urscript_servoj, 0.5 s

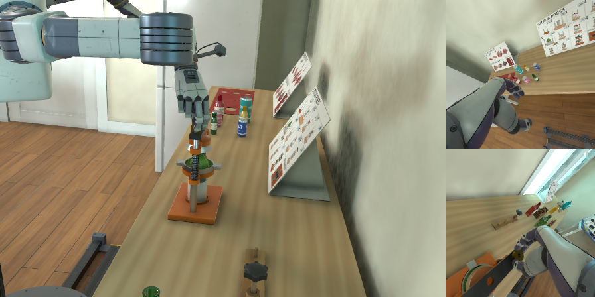R joints 99 50 -103 119 80 -116 163, 448 -294 275, 3 0 -100, -11 -99 -1, 18, tips 15 29 124, 25 61 126, 6 64 125, -10 43 55, -22 41 51. L joints 100 81 -82 127 75 -78 47, 472 328 382, 0 1 -100, -100 0 0, 52, tips 15 -13 124, 24 -80 125, 7 -80 125, -10 -40 66, -21 -39 60. Torso joints 765. Base. Camera 35 -1243 636, 43 82 -38, 90 -44 7
servoj([1.7256, 0.8803, -1.8028, 2.0755, 1.3946, -2.0331, 2.8429]) # right
rq_move(206) # right
set_thumb([0.015, 0.029, 0.124]) # right
set_index([0.025, 0.061, 0.126]) # right
set_middle([0.006, 0.064, 0.125]) # right
set_ring([-0.010, 0.043, 0.055]) # right
set_little([-0.022, 0.041, 0.051]) # right
servoj([1.7432, 1.4148, -1.4309, 2.2162, 1.3061, -1.3540, 0.8213]) # left
rq_move(116) # left
set_thumb([0.015, -0.013, 0.124]) # left
set_index([0.024, -0.080, 0.125]) # left
set_middle([0.007, -0.080, 0.125]) # left
set_ring([-0.010, -0.040, 0.066]) # left
set_little([-0.021, -0.039, 0.060]) # left
set_torso([0.765])
set_base([0.000, 0.000, 0.0000])

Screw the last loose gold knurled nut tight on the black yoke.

servoj([1.7325, 0.8769, -1.8112, 2.0753, 1.4051, -2.0309, 2.8537]) # right
rq_move(247) # right
set_thumb([0.017, 0.050, 0.117]) # right
set_index([0.021, 0.048, 0.121]) # right
set_middle([0.006, 0.054, 0.122]) # right
set_ring([-0.010, 0.044, 0.055]) # right
set_little([-0.021, 0.041, 0.051]) # right
servoj([1.7438, 1.4185, -1.4301, 2.2184, 1.3078, -1.3529, 0.8202]) # left
rq_move(115) # left
set_base([0.000, 0.000, 0.0001])
